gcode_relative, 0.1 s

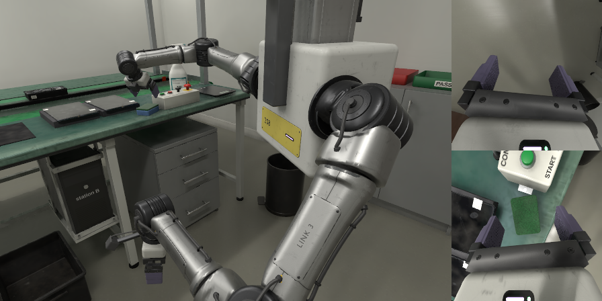R 390 -689 877, -34 -48 -81, -82 57 0, 94. L 436 23 587, 9 -13 -99, -18 -98 11, 94. Base. Camera 412 599 1156, -26 -87 -42, -95 30 -2

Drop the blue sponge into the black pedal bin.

T1 G91 G1 X1.0 Y-1.8 Z-14.1 A0.0 B0.0 C0.0 S88.0
